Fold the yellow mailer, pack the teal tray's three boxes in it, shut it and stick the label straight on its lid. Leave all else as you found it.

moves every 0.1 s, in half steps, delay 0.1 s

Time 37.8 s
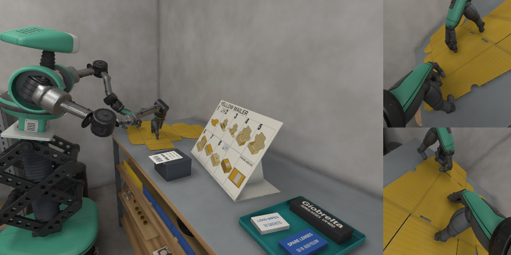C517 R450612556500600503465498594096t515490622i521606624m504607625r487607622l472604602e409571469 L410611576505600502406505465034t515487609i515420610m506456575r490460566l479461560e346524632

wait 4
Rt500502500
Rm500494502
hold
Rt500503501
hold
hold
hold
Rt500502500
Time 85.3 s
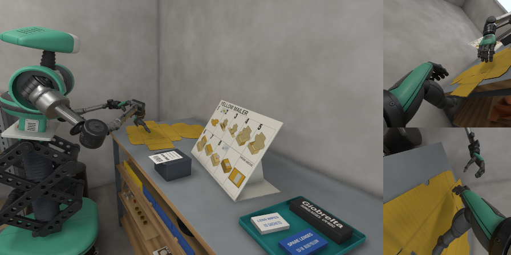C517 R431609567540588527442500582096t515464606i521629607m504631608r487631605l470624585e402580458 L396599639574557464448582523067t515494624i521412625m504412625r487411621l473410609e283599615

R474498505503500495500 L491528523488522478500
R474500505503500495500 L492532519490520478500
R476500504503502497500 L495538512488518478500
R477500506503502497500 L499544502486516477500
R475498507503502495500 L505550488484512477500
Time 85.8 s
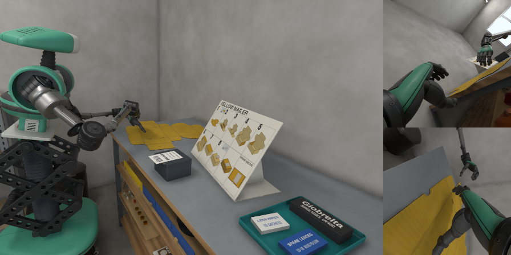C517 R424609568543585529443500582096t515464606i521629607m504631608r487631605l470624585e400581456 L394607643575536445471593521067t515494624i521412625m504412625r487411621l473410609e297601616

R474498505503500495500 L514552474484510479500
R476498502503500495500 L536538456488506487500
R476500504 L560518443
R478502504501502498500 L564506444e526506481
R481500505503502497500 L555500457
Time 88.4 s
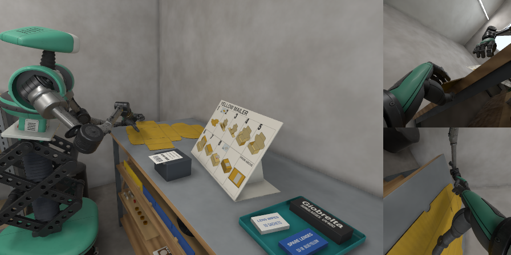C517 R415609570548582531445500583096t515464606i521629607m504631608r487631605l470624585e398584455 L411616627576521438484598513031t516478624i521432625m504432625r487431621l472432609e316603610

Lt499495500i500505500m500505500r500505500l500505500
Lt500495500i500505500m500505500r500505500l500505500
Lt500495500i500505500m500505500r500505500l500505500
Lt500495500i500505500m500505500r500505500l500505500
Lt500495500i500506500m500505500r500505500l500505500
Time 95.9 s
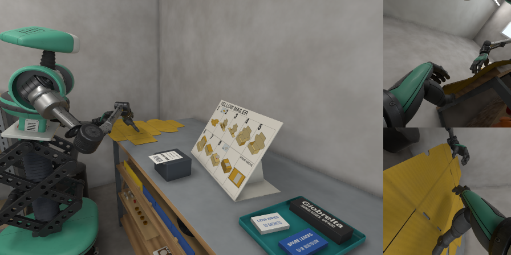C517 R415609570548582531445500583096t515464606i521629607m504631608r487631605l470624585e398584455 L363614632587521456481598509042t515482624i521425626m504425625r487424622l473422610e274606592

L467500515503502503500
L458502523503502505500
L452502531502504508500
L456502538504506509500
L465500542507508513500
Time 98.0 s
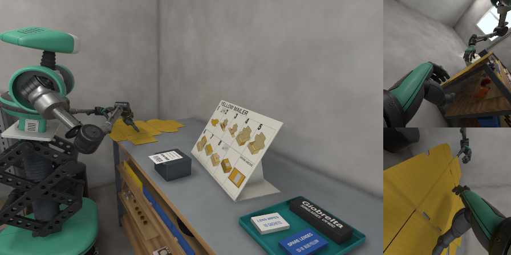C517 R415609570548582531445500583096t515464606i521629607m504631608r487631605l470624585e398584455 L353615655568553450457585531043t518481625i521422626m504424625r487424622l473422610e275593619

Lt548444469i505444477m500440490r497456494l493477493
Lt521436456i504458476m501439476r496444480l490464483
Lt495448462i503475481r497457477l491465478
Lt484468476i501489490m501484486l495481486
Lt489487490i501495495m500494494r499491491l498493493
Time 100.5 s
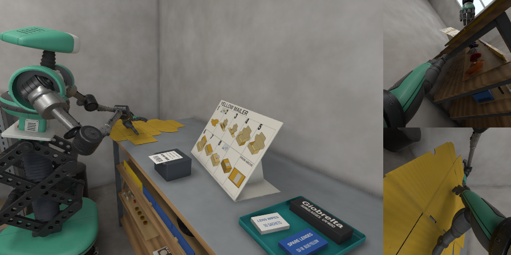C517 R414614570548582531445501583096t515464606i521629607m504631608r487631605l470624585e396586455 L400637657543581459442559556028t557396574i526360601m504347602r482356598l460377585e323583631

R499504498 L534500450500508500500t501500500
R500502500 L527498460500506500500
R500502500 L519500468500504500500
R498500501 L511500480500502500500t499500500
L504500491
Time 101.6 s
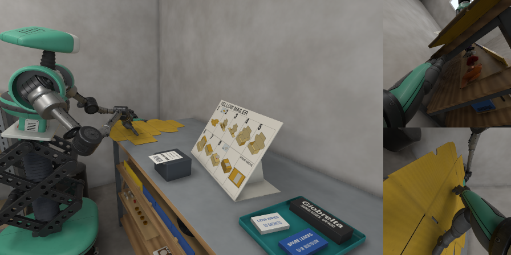C517 R414615570549582531445501584096t515464606i521630606m504631608r487631605l470624585e396586454 L409639644539581456446559560028t556396574i526360601m504347602r482356598l460377585e325587627

R499516498 Lt500500501
R500516500i503499502 Lt499500500
R500516500 L500500500
R500516500t502500500
R502518499i506497503
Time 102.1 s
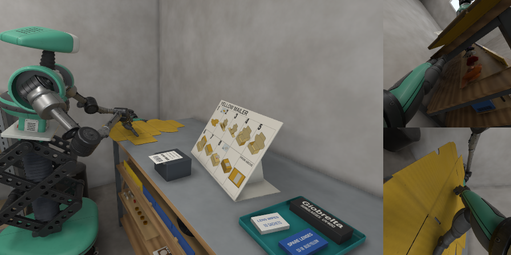C517 R414616570548581532445499584096t513464606i517632605m504631608r487631605l470624585e395587454 L409638644539581456446559560028t555396574i526359601m504347602r482356598l460377585e325587627

R502518499i506496504
R502520499496500499500t504500501i507496504
Ri508495504
Rt505500501i508495504
R502522499t506501501i509494505
Li500501500
Rt507501501i510493505 Li501497496
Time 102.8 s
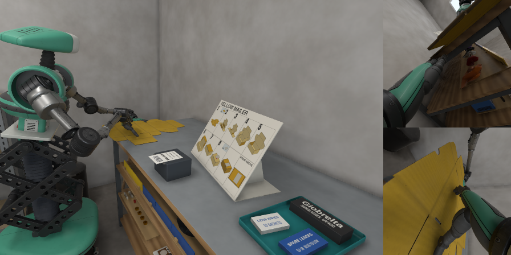C517 R414616570548581533445499584096t513463605i517632605m504631608r487631605l470624585e395587453 L408638644539581456446559560028t555396574i526359601m504347602r482356598l460377585e325587627

R502520499t507501502
Ri511493506
Rt507502502i512492506
Rt507502502i512492506 Li500497496
Rt507502502i512491506 Li500501500
Rt507502502i512491506 Li500497496
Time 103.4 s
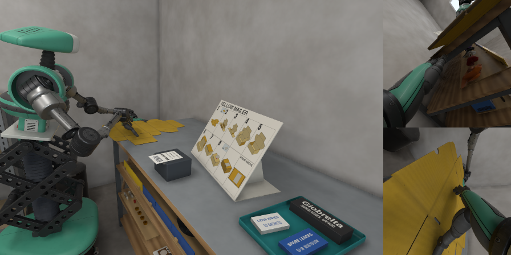C517 R414616570548581533445498584096t514463605i519631606m504631608r487631605l470624585e395587454 L408638644539581456446559560028t555396574i527359601m504347602r482356598l460377585e325587627

Rt507502502i512490506 L501500502
L501496504502502499500
Ri512490507 L501490504503502497500e486498508
Rt507503502 L501486504505500497500i500501500
Ri512489507 L499484504507500496500i500497496
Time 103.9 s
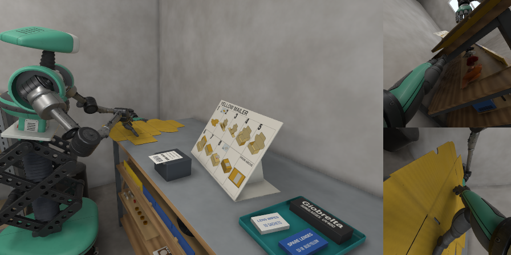C517 R414616570548581533446498584096t515463605i520631606m504631608r487631605l470624585e395587454 L408637644540581458447558562028t555396574i526359600m504347602r482356598l460377585e324587627

L502478506509500494500r500499499
R499522496t507503503i512489507 L503476505510500491500
Ri512488507 L503476503510502491500
L505478503511502493500m500499499
L507480502511502493500i501497495r501499499
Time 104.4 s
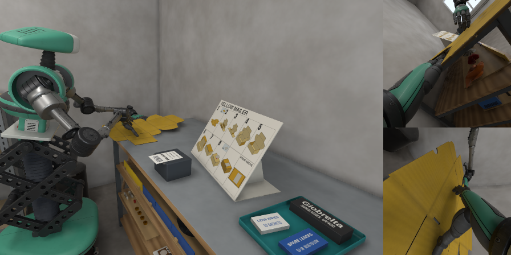C517 R414616570548581533446498584096t515463605i521631606m504631608r487631605l470624585e395587454 L409632645544582464450555567028t555396574i526359601m504348603r482356598l460377585e318588629

L514482496509500494500i501497495m500498497
Ri512488508 L524484490506500498500i501496494m500498497
L532488481i501496494r500499498
L536490478501500502500i501496494m499496495
Rt503504503 L535490476i501496493r499500500
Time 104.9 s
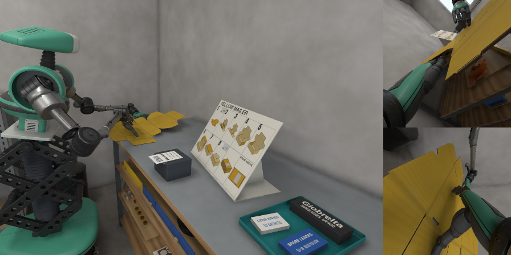C517 R414615570548581533446498584096t518462605i520628608m504631608r487631605l470624585e395587454 L414628644546584469452552570027t555396574i527359600m506350605r483355597l460377585e318588629

R495524497t502504503i514491505 L535490474502500501500i500496492m498495495r500500501
Rt501504503 L530486474503498503500t499500500
R495522497t501504503i515492504 L523480476503498505500t500499500i500497493m499495494
Rt500505503 L515478478502500508500i501495492m499498497
Rt499505503i515493503 L510476481501500512500i501496494m500501501
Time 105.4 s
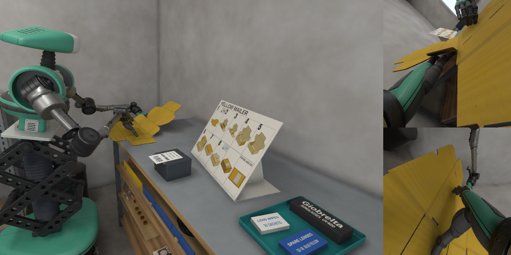C517 R414615570548581533447497585096t518462605i520627609m504631608r487631605l470624585e395587454 L420626638543586471450549571030t555396574i526357595m504344599r483355598l460377585e321588627

Ri515494503 L504472483501498512500i501497497m501502503r500500499
Rt500503502i515494503 L500470485503498512500m501503503
Rt501502501 L493474487i501499500r500500499
Rt501501501i511492505 L489476490499500504500t502499498i500502503
Rt501500500i510492505 L486482493499500502500i500503505
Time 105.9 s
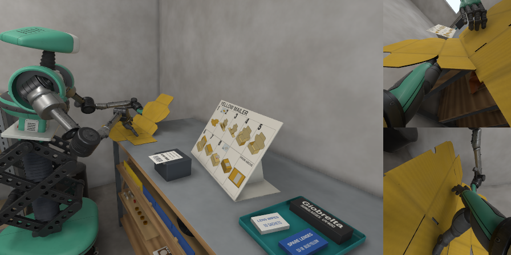C517 R414615570547581534446497584096t515466607i524630606m504631608r487631605l470624585e395587453 L420620635536589473445544571031t554396576i527353591m504347602r483355597l460377585e319587629

Ri509492505 L488486495t503499497r500500501
Rt502499500 L493492496i499502504
Rt502498499i508492506 Li500501502
Ri507492506 L498498501t504500497
Rt503498499i506492506 Lt504500497
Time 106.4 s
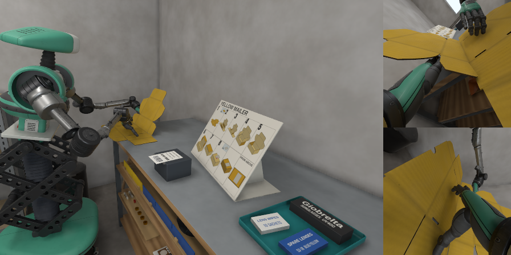C517 R414615570547582534445496584096t514464606i525630607m504631608r487631605l470624585e395587453 L418617634536590473445543571029t554396575i527357597m504347602r483355598l460377585e316587630

Lt505500497
Rt503499499i506491505 Lt505500497
Rt503499499i505491505
Lt505500496
Ri505491506 Lt505500496
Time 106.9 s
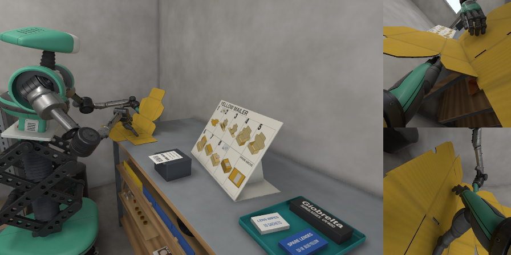C517 R414616570547582534445496583096t514463605i523630606m504631608r487631605l470624585e395587453 L418617633535590473445543571029t555396574i527357597m504347602r483355598l460377585e316587630

Rt504499499 Lt505501497
R503522497i505491506 Lt504501499
hold
Ri504491506 L498500501
Ri504491507 L494498500t504501499
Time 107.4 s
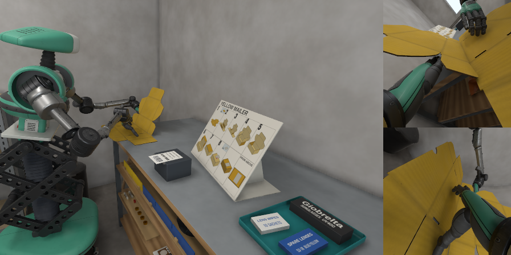C517 R413616570547581535444497583096t514463605i522630606m504631608r487631605l470624585e395587453 L418617633535590473444543571029t556396574i527357597m504347602r483355598l460377585e316587630

L489496497499500502500
L486492493499500504500
Ri505490507 L481490492502502506500t505502499
Rt505499499 L477490490502502506500
L474492486499500504500
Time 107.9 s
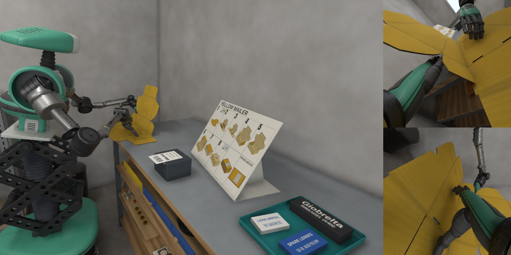C517 R413616570547581535444497583096t514463605i521631607m504631608r487631605l470624585e395587453 L415615632532591474443541571029t555396575i527357597m504347602r483355598l460377585e313587630

L473494482t504501498
L473496482t507502498e464498505
Ri505489506 L473500482t508502498
L475504482t509503499
L478508485t509503499
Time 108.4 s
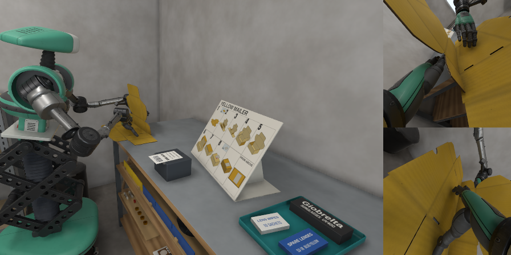C517 R413616570547581535444497583096t514463605i521630607m504631608r487631605l470624585e395587453 L408614627531591474442540571030t556397573i527357597m504347602r483355598l460377585e305587632

L483508490
R503522497 L488506493
L493506496t506502500
Ri505489507
Lt502501500
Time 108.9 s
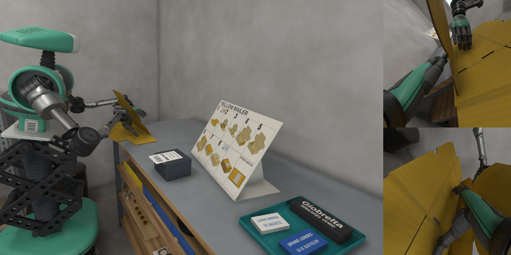C517 R413616570547581535444497583096t514463605i521630606m504631608r487631605l470624585e395587453 L404615625531591473442541570031t559397573i527357597m504347602r483355598l460377585e300588631

Lt499500500
Lt499500500
Ri505489508 L501504502t498499501
hold
Ri506488508 Lt502501501
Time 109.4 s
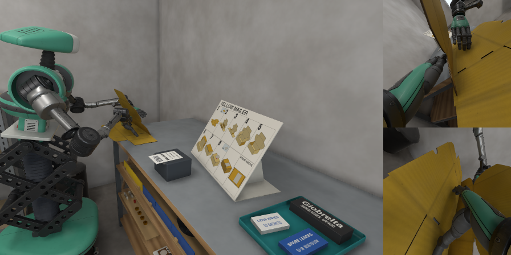C517 R413616570547581534444497583096t514463605i521630606m504631608r487631605l470624585e395587453 L404615625531591473442541571029t556396573i527357597m504347602r483355598l460377585e300588631

R506522498 Lt502501501
Lt502502501
hold
L502502501t502502501
L503500505t502501501
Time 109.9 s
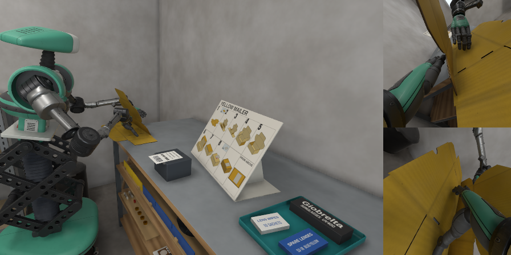C517 R413616570547581535444497583096t514463605i521630607m504631608r487631605l470624585e395587453 L404615625531591473442541571029t554395574i527357597m504347602r483355598l460377585e300588631

L508500508t502501501
L513498509
L520498511t504502501
Ri506487507 L522498515t506503501
L525500516
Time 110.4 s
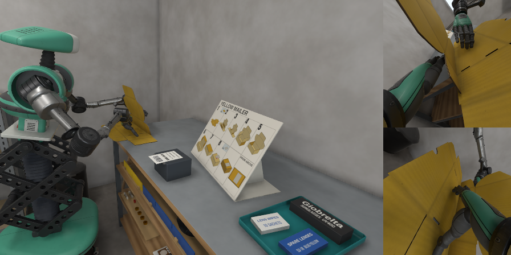C517 R413616570547581535444497583096t514463605i521630607m504631608r487631605l470624585e395587453 L407614627531591473442541571029t554396575i527357597m504347602r483355598l460377585e303588631

L525504516t505502500
L522506515
Rt504500499 L520506513
L517506510t502501499
L512506507t502500499
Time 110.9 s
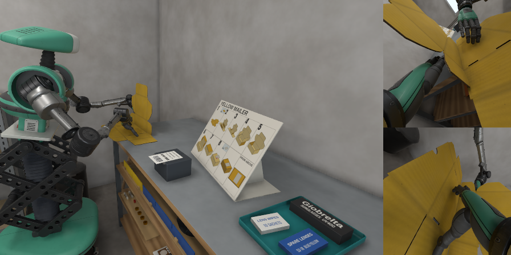C517 R413616570547581535444497583096t514463605i521630606m504631608r487631605l470624585e395587453 L412615631531591473442541571031t558397575i527357597m504347602r483355598l460377585e310587631

Ri506487508 L510504506t500500499
L505502503t502500499
Lt500500499
Lt501500500
Lt499500500
Lt501500500
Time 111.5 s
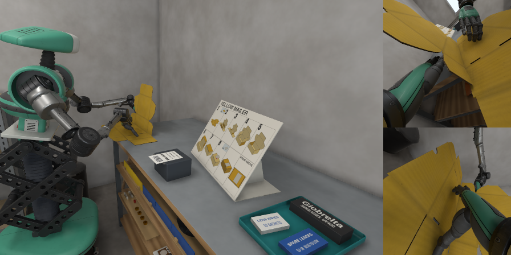C517 R413616570547581535444497583096t514463605i521630606m504631608r487631605l470624585e395587453 L414615631531591473442541571030t557397574i527357597m504347602r483355598l460377585e312587631

Ri506487509 Lt499500500
Rt505500500
hold
Lt500499499
Ri507486508
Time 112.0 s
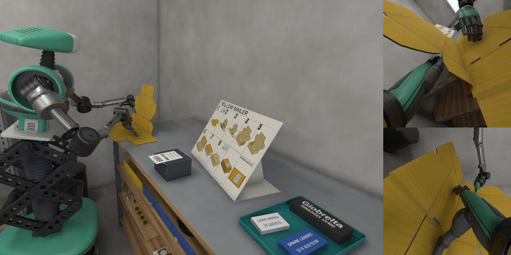C517 R413616570547581535444497583096t514463605i521630607m504631608r487631605l470624585e395587453 L414615631531591473442541571029t555396574i527357597m504347602r483355598l460377585e312587631

hold
Lt501501500
Rt505500499 L503502503t502501500
hold
Lt502501500
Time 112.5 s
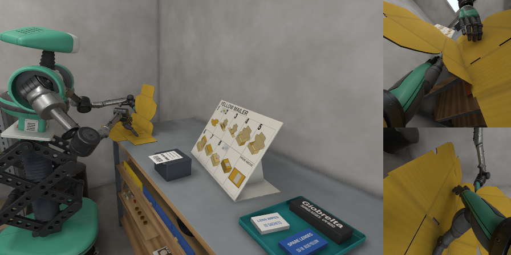C517 R413616570547581535444497583096t515463605i521630607m504631608r487631605l470624585e395587453 L414615631531591473442541571029t554396574i527357597m504347602r483355598l460377585e312587631

Ri506486508
hold
L502504501t501500500
L509506504
L515508509
Ri506486507 L517510510t501501500
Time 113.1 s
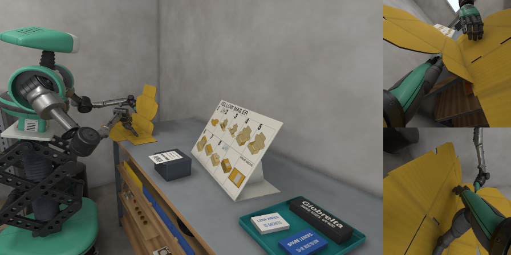C517 R413616570547581535444497583096t515463605i521630607m504631608r487631605l470624585e395587453 L415616632531591473442541571029t555396574i527357597m504347602r483355598l460377585e313587631

L517512510
L517514510
L517512510
L510508508t500499500
Ri506486509 L505504505
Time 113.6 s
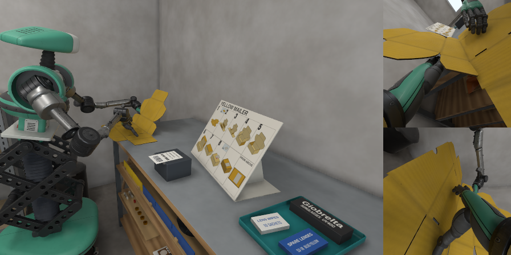C517 R413616570547581534444497583096t515463605i521630606m504631608r487631605l470624585e395587453 L418619634531591473442541571030t556397574i527357597m504347602r483355598l460377585e318586630

hold
Ri505486509
R505522497t502503503i503490508m500497503r500497503l501497504 Lt501500500
R507512494t501509509i501489509m500491508r500491507l502492508
R508498492t501513511i500487511m500487510r500487510l502489511
R512488489492508500500i501483512m500487510r500488509l501488510 Lt497499500
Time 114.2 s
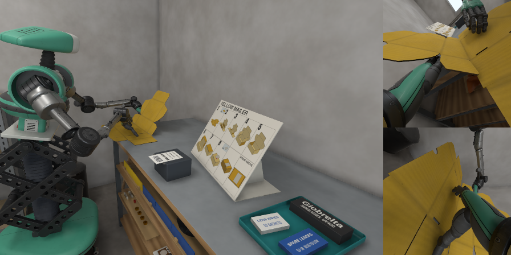C517 R413616570547582534444497583096t514463605i521631607m504629610r487629606l470622587e395587453 L419619635531591473442541571029t556396574i527357597m504347602r483355598l460377585e319586630

R514482484493514506500t501510507i501482512m500487508r500488508l500489508
R519482477492522510500t500507504i501482510m500487507r500488507 Lt498499500
R522480472493526514500t500504503i501490505m500494503r500495503 Lt502501500
R525480469494528516500t500504502i500493503m500495502r500495503l499501499 Lt502501500
R526482466494528516500t500505503r500497501
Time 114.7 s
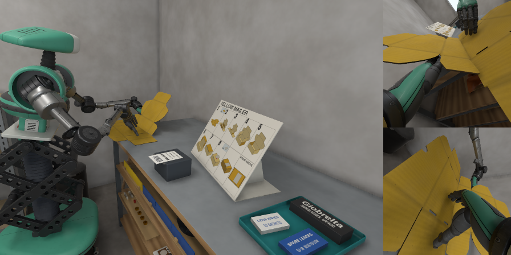C517 R417612566545586525454499589096t515478617i521609622m504609624r487610620l473602604e396585452 L419619635531591473442541571028t554395574i527357597m504347602r483355598l460377585e319586630

R524486467494526516500t500508504
R522490465494526518500t500507503i500498500
R524492465492528519500t500521504i500486504m500492501
R524492467494528518500t500502501i500500501m500499500
R525494469496528516500m500501500
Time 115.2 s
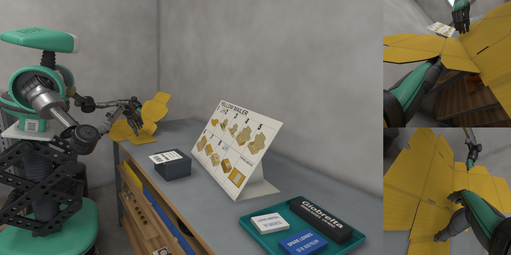C517 R423608555534594508480499598096t515491623i521602625m504604625r488606621l472600604e397583449 L419619635531591473442541571029t555396574i527357597m504347602r483355598l460377585e319586630

R523498469496528516500t500492499
R521500470497528513500
R518500473501530512500
R516502475503530512500
R518504475503530512500
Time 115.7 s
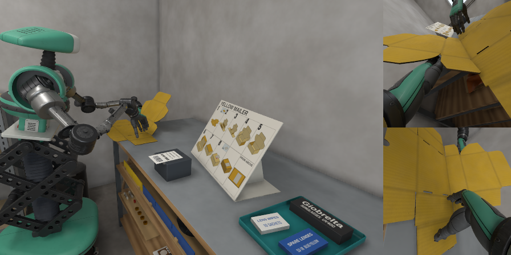C517 R429608547522597499506499600096t515488623i521603625m504605625r488606621l472600604e396582446 L419619635531591473442541571029t555396574i527357597m504347602r483355598l460377585e319586630

R518504475503530510500
R518504475504530509500
R516504475505530511500
R517506477503532512500
R515508479503532510500
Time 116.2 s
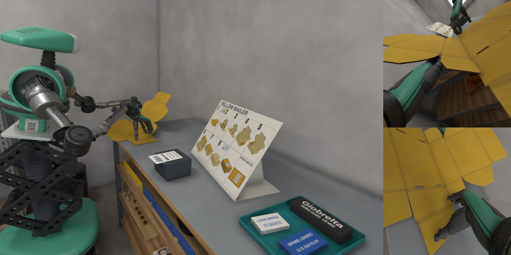C517 R433609541513599498530498595096t515489623i521603625m504605625r488606621l472600604e393582442 L419619635531591473442541571029t555396574i527357597m504347602r483355598l460377585e319586630

R515508479503530510500
R514508482503526510500
R511508485502522508500
R508506490502516506500
R504504493501510504500
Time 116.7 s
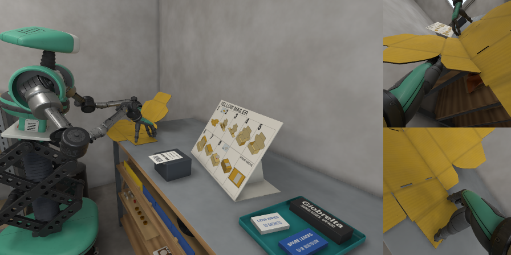C517 R436611536503600499554499584096t515489623i521603625m504605625r488606621l472600604e391583440 L419619635531591473442541571029t555396574i527357597m504347602r483355598l460377585e319586630

R503502495501506502500
hold
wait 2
R500502500
R500508500
R500514500
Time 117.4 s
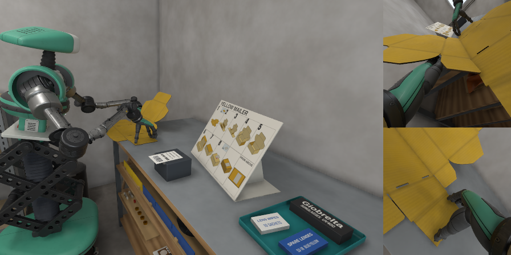C517 R437612535501600499560500580096t515489623i521603625m504605625r488606621l472600604e391583440 L419619635531591473442541571029t555396574i527357597m504347602r483355598l460377585e319586630

R499516498m500501500
R499518498
hold
R499518498m500501501 Lt500499500
R499520498
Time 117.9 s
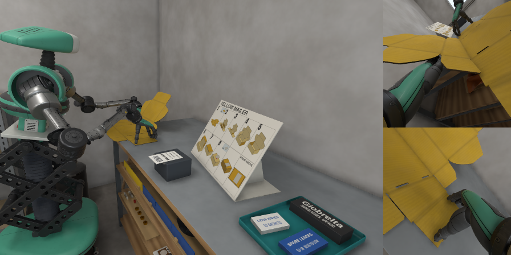C517 R437612535502600501560498580096t515488623i521603625m504605624r488606621l472600604e390584439 L419619635531591473442541571029t555396574i527357597m504347602r483355598l460377585e319586630

hold
Rt500501500 Lt497499500
Rm500502501 Lt494498500
Rm500502502 Lt499499500
Rt500502501 Lt503501500
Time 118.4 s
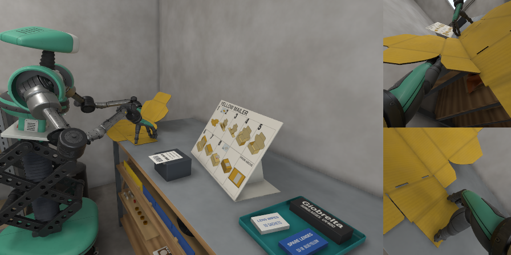C517 R437612535503600501560497580096t515488623i521603625m504604624r488606621l472600604e390584439 L419619635531591473442541571028t553395574i527357597m504347602r483355598l460377585e319586630

R499522498m500503502
Lt504501500
Lt503501500
Rt500502501 Lt503501500
Lt501501500
